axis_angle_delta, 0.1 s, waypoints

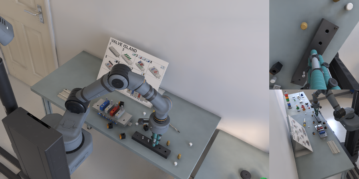R 362 -315 907, 0 0 -100, -35 -94 0, 8. Base. Camera -434 -607 2087, 63 35 -69, 55 -83 7

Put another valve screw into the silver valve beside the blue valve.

position: 0.0 0.0 2.4; gripper: 0.6
base: 0.0 0.0 0.0
